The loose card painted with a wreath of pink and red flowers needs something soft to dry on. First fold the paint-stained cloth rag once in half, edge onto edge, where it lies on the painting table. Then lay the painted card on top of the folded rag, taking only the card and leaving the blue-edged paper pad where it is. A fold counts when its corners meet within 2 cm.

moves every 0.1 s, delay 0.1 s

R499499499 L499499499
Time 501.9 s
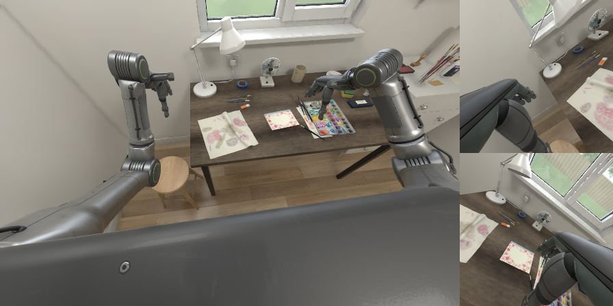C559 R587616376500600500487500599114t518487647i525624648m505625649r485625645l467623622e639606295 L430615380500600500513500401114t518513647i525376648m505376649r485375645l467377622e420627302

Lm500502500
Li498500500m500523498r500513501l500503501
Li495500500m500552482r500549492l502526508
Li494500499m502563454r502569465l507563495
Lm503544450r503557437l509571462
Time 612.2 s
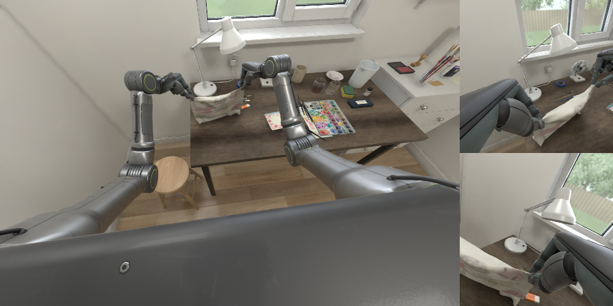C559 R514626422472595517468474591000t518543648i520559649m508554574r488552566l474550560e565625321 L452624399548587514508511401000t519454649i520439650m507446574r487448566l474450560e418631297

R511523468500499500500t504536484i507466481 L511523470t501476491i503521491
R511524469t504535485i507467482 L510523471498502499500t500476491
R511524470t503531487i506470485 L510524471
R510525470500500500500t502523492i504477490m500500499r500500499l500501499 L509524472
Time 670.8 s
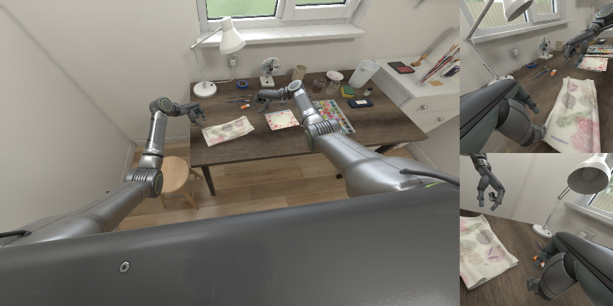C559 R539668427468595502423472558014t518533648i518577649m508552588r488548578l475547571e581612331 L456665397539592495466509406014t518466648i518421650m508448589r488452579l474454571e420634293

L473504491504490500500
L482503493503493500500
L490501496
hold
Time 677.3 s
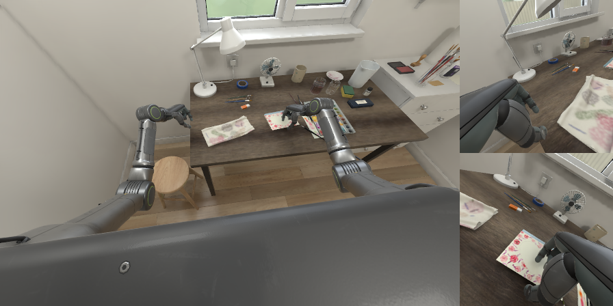C559 R582677405490599496472501596034t518520648i518592649m508552588r488548578l475547571e607631299 L441663395538592505489510401018t518469648i518419649m508448588r488452578l475454571e414639285

R499503494
R499503490
R499503486499500501500
R499503480
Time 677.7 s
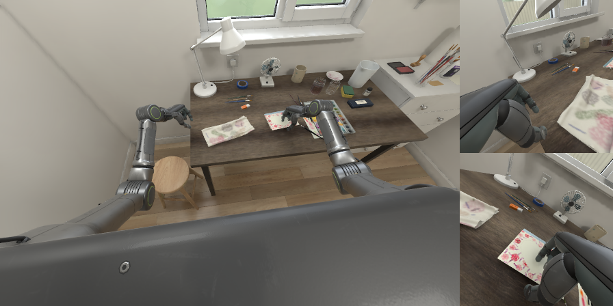C559 R582678404490599497472500596036t518520648i517594649m508552588r488548578l475547571e607632298 L441663395538592505489511401018t518469648i518419649m508448588r488452578l475454571e414639285

R499503474498500501500i500496501
R499504467498499501500i501495501
R499506462498499502500i501493500
R500509457497499502500i501492500
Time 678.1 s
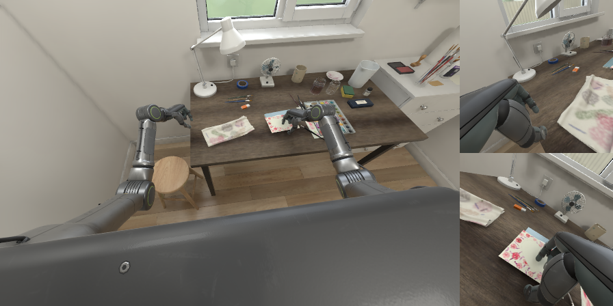C559 R582677397489599497472499596037t518519648i517596650m508552588r488548578l475547571e610634292 L441663395538592505489511401018t518469648i518419649m508448588r488452578l475454571e414639285

R500511451497500502500i501491499 L500499499
R500510446496500502500i501492499
R498503444498500503500
R498502440497499503500i500499500
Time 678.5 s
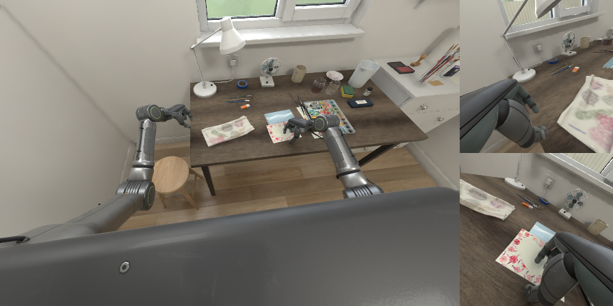C559 R581680382486599496472500596033t518520648i518588649m508552588r488548578l475547571e614638279 L441663395538592505489510401018t518469648i518419649m508448588r488452578l475454571e414639285

R498502439498499503500
R499502441498499503500i500501501
R499502445498500503500t500499501i500501500
R499503452497500503500t501499501
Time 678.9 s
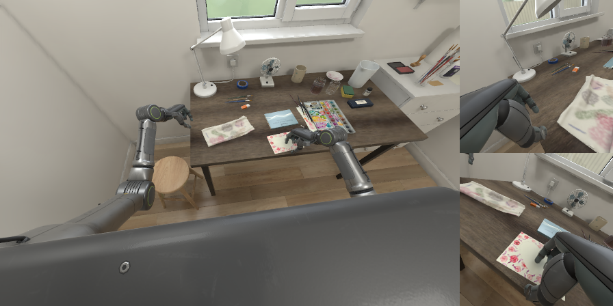C559 R581680364483598495471500596033t518520648i518590649m508552588r488548578l475547571e620639263 L441663395538592505489511401018t518469648i518419649m508448588r488452578l475454571e414639285

R499503460
R499502471t500501500
R499502479498499501500
hold
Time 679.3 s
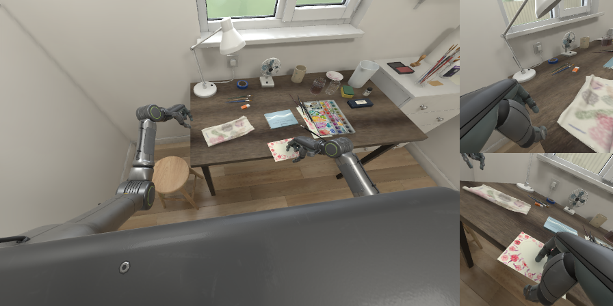C559 R580680352481598494471500596035t518520648i518592649m508552588r488548578l475547571e624639251 L441663396538592505489511401018t518469648i518419649m508448588r488452578l475454571e414639286

R500502493
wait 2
Ri501497501
hold
R500502497501500501500
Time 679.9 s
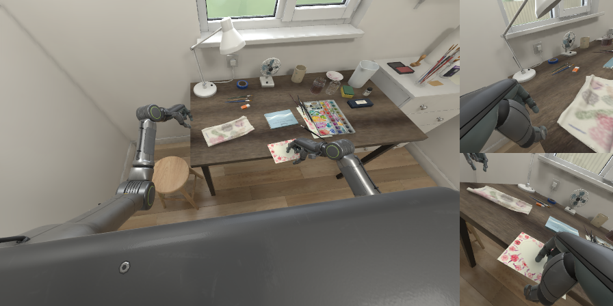C559 R580680350480598494471500596035t518520648i518592649m508552588r488548578l475547571e625638248 L441663395538592505489511401018t518469648i518419649m508448588r488452578l475454571e414639285

R501502497505499503500
R501503497510497506500t500501500i500497500
R501504497514496509500i500497499
R501505498517496510500t500503500i499497499
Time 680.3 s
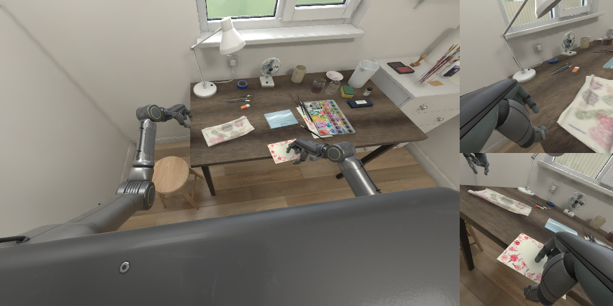C559 R580680350477597499470494595034t518520648i518591650m508552588r488548578l475547571e626637245 L441663395538592505489510401018t518469648i518419649m508448588r488452578l475454571e414639285

R501506499519496511500t500505499i500494499m500500499
R501505500520496511500t501514498i501485498m500500497r500500497l500500498
R501505501520496511500t502527493i503473493m500500496r500500496l500500497
R501505502519497511500t502527493i503474492m500500496l501500497
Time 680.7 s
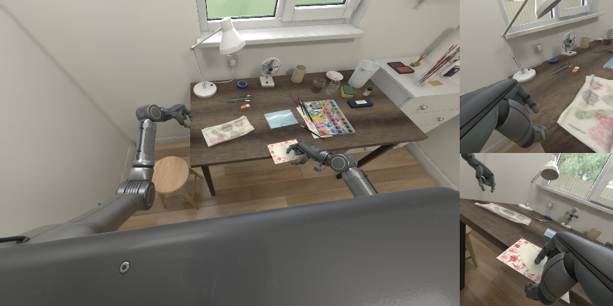C559 R580682350465593516466472590023t518527647i518583649m508552587r488548578l475547570e627637237 L441663395538592505489510401018t518469648i518419649m508448588r488452578l475454571e414639285

R502505502517497510500t502526492i504475491m500500496r500500497l501501497
R501505502516498509500t500510498i501490498m500500496r500500497l501501497
R501505502515497509500t500505499i501493499m500500498l500500498
R500505502516497509500t499497501i499502501m500500502r500500502l501499502
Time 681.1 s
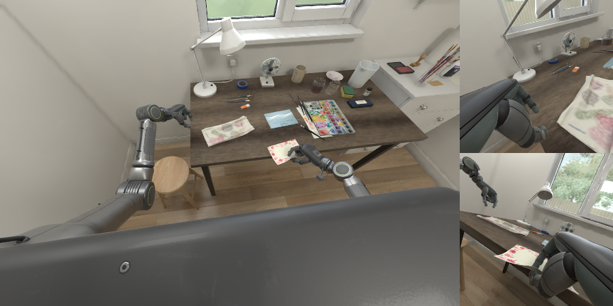C559 R580683352454583532467451581000t520547644i521565645m508552582r489548573l475548566e625638233 L441663396538592505489511401018t518469648i518419649m508448588r488452578l475454571e414639286

R500505503516497509500t498490503i498511503l500500503
R499504504514498508500t498488504i497515504l500500504
R498501505512498507500t498496503i497512505m500500506r499500504l500499504
R498497505508499504500t500505501i498508504
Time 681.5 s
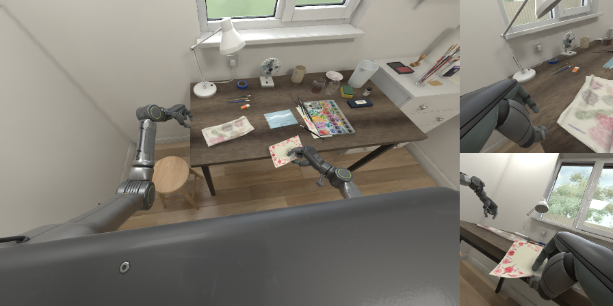C559 R580684353445572543470435570004t518537647i520565645m508552583r489548575l475547568e622640233 L441663396538592506489511401018t518469648i518419649m508448588r488452578l475454571e414639286

R498494503t500508500i498507504
R498490502502500501500t500508499i498506503
R498486499t500506500i499505504
R498480498t500505500i500500502
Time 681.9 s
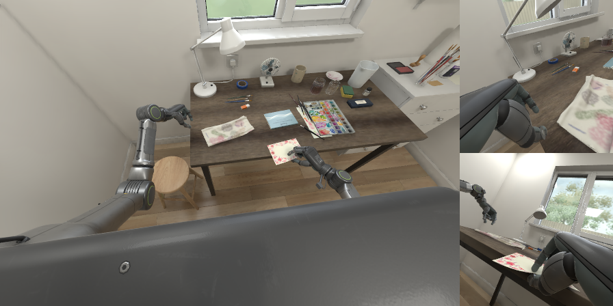C559 R580683353443567548472429565000t518542648i519567648m508552589r488547578l475546571e621640234 L441663396538592505489510401018t518469648i518419649m508448588r488452578l475454571e414639286

R499476496t500504500i500495500
R499473498t500505500i501493500
R499471501t500505500i501494500
R498470505t500505500i501493499
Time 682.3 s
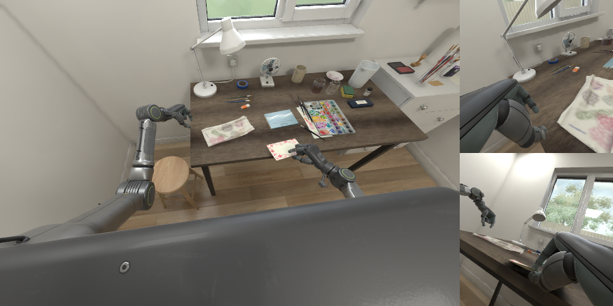C559 R580676353442566548473429565000t518547648i519565650m508552589r488547578l475546571e624638232 L441663395538592505489511401018t518469648i518419649m508448588r488452578l475454571e414639285

R497470508t500507499i501493498
R497469509t502517494i503483494m500500498r500501499l500501498
R496468510t503531486i506468486m500499496r500500497l501500497
R497469509t505541478i508457477r500500496l501500497
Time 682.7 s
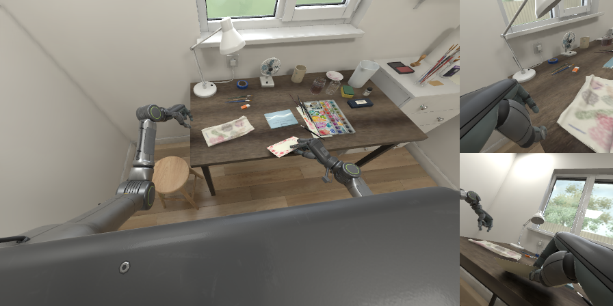C559 R579667355442566548473429565000t518549649i520564650m508552588r488548578l475546571e628635233 L441663395538592505489510401018t518469648i518419649m508448588r488452578l475454571e414639285

R497472508t505542478i508459477m500500496l501501497
R498477505t505543478i508459477m500500496r500500497l501501497
R498482503m500500496r500500497l501501497
R498488501m500500496r500501497l500500497
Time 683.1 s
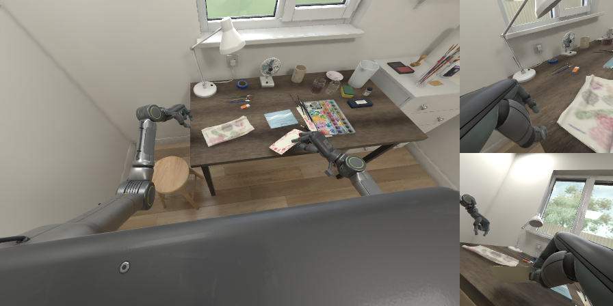C559 R578658358442566548472429565000t518548649i520562650m508551583r488548574l475547567e632632235 L441663395538592505489510401018t518469648i518419649m508448588r488452578l475454571e414639285

Rm500500496r500501497l500500497
R499497500i508460477m500500496r500501497
Rm500501497r500501497l500501497
Rm500501498
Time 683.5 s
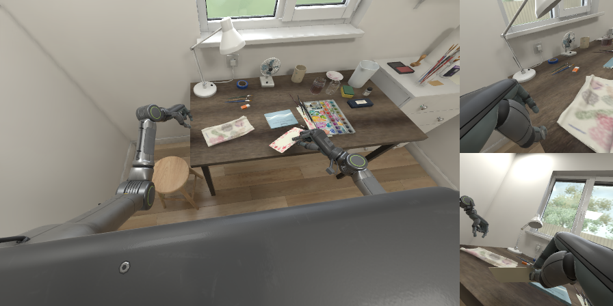C559 R578655359442566548473429565000t517548649i520561650m508551577r488548569l475548563e633631236 L441663395538592505489510401018t518469648i518419649m508448588r488452578l475454571e414639285

Rm500501498r500501498
Rm500502498r500502499l500501499
hold
Rr499502499
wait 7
R497497500
R493495502
R485492506500499500500
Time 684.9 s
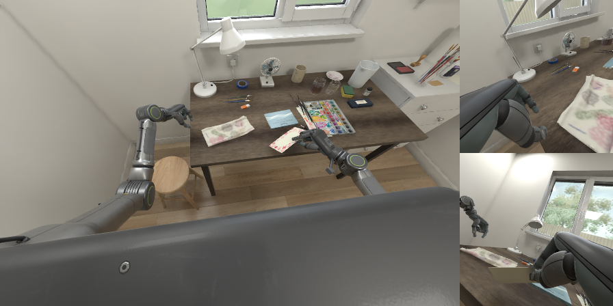C559 R578655359442566548473429565000t517548649i520561649m508554574r488551567l474549560e633631236 L441663395538592505489510401018t518469648i518419649m508448588r488452578l475454571e413639285

R476489510
R465486516501498500500
R456485521
R447484526
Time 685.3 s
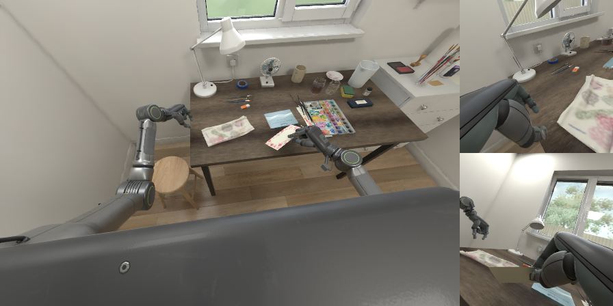C559 R571653362441566547472429565000t517548649i520561649m508554574r488551567l474549560e629635240 L441663395538592505489510401018t518469648i518419649m508448588r488452578l475454571e413639285

R441484529500499500500
R437486532
R435488533500499499500
R434490534500499499500
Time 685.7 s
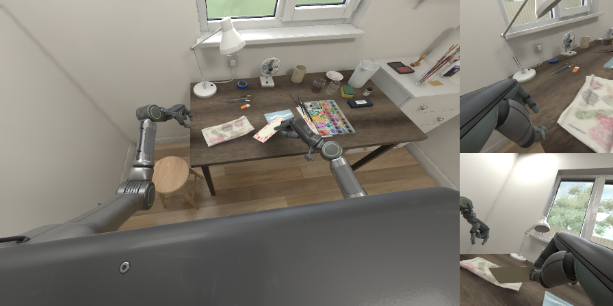C559 R553648371441566547471429564000t517548649i520561649m508554574r488551567l474549560e615644251 L441663395538592505489510401018t518469648i518419649m508448588r488452578l475454571e414639285

R434492533500498500500
R433494533
R433498532
R433501531
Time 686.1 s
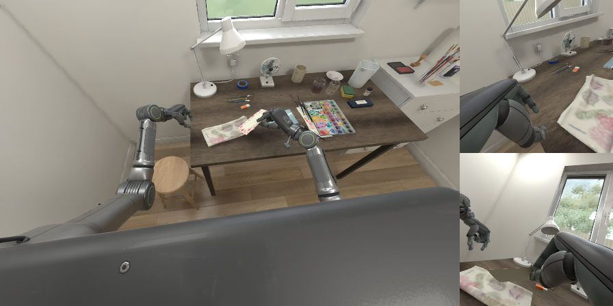C559 R532646383440566545470429563000t516548649i520561649m508554574r488551567l474549560e594651264 L441663395538592505489510401018t518469648i518419649m508448588r488452578l475454571e414639285

R433505529500499499500
R434511526
R438518521
R450528510
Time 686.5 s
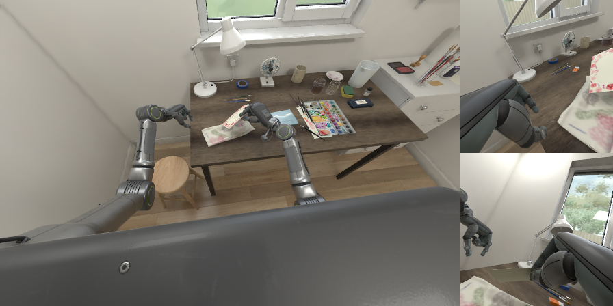C559 R511648393440566545469429563000t516548649i520561649m508554574r488551567l474549560e572653275 L442663395538592505489511401018t518469648i518419649m508448588r488452578l475454571e414639285

R465535499i508461478
R483538488t505531486i505472486m500499503r500499502l501499502
R496538481t503509495i501497498m500499507r500499503l501498506
R504535481t501493499i498512501m500497510r500497510
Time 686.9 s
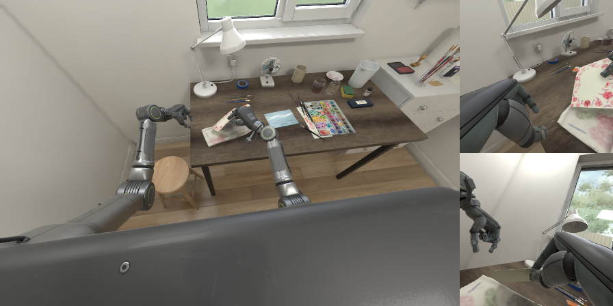C559 R498658394440566545469429563000t516548649i520561650m508554575r488551567l474549561e559653275 L442663395538592505489511401018t518469648i518419649m508448588r488452578l475454571e414639285

R505531483t501490499i498511499m500500507l501498508
R504526488t502489500i498511499m499500507
R503521491t500495501i499504500m500500503r500500503
R502515495i500501501m500500502
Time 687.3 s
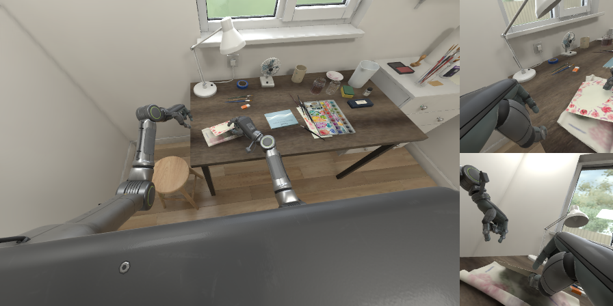C559 R499669389440566545469429563005t518540647i519572649m508552585r488548577l475546570e558655269 L442663395538592505489511401018t518469648i518419649m508448588r488452578l475454571e414639285

R501510496m500500501
Rt500501500i500499500
hold
hold
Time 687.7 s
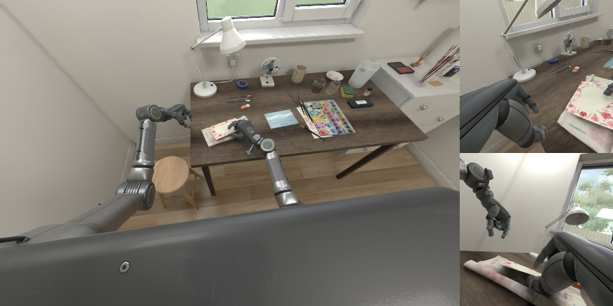C559 R499673388440566545469429563006t517539648i519573650m508552588r488548578l475546571e558655267 L442663395538592505489511401018t518469648i518419649m508448588r488452578l475454571e414639285

Ri500499500
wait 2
R501498498496500498500t500498500i499502500
R501497497491500496500t500499500i500501500
R503496494487500494500t500496500i499504500
